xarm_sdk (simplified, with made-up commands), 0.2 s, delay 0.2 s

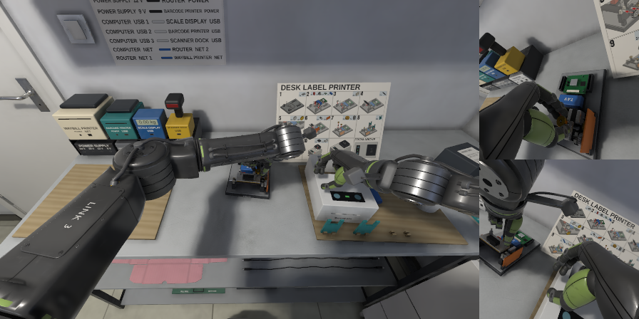R 462 -231 971, 23 26 -94, 96 8 26, 29, tips 15 25 125, 23 69 125, 6 69 125, -10 40 66, -22 39 59. L 550 -66 913, 2 1 -100, -84 -54 -2, 14, tips 16 -31 125, 24 -58 126, 6 -62 126, -10 -40 66, -21 -39 59. Base. Head 0 43. Camera 106 -5 1380, 72 0 -69, 0 -100 0
right.set_servo_cartesian([462.1, -231.0, 971.2, 164.7, -13.7, 98.2])
right.set_gripper_position(260)
right.move_thumb(14.9, 24.7, 124.5)
right.move_index(23.4, 69.1, 125.0)
right.move_middle(5.8, 69.1, 125.0)
right.move_ring(-9.8, 40.0, 66.1)
right.move_little(-21.5, 39.4, 59.5)
left.set_servo_cartesian([550.3, -66.2, 912.7, -178.7, -0.2, -57.4])
left.set_gripper_position(124)
left.move_thumb(16.0, -31.3, 124.5)
left.move_index(23.8, -58.3, 126.1)
left.move_middle(6.1, -62.2, 125.6)
left.move_ring(-9.6, -40.5, 66.0)
left.move_little(-21.0, -39.3, 59.2)
base.move(0.0, 0.0, 0.0)
head.move(0.0, 43.4)

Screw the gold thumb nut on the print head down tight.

right.set_servo_cartesian([462.2, -230.1, 971.5, 164.7, -13.6, 98.1])
right.move_thumb(15.0, 24.8, 124.5)
right.move_index(23.5, 69.2, 125.0)
right.move_middle(5.9, 68.5, 124.9)
right.move_ring(-9.8, 40.0, 66.2)
right.move_little(-21.4, 39.5, 59.5)
left.set_servo_cartesian([549.5, -63.7, 912.0, -178.7, -0.3, -108.2])
left.set_gripper_position(0)
left.move_thumb(16.0, -43.1, 120.5)
left.move_index(22.9, -51.8, 123.7)
left.move_middle(5.7, -56.3, 122.9)
left.move_ring(-9.6, -40.5, 63.5)
left.move_little(-21.0, -39.3, 57.2)
base.move(-0.1, -0.1, 0.0)
